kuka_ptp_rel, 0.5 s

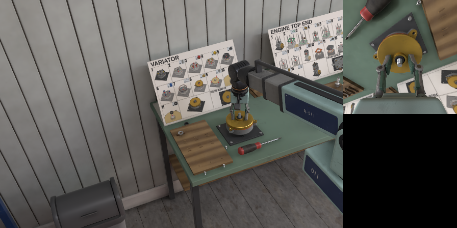R joints 84 78 79 79 0 -78 37, 118 -601 74, 0 0 -100, 86 -50 0, 42. Torso joints 673. Base. Camera 714 546 1120, -20 -76 -62, -94 33 -11

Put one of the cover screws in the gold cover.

PTP_REL {A1 -3.01, A2 1.90, A3 -11.2, A4 -11.2, A5 -0.06, A6 -1.85, A7 15.23}
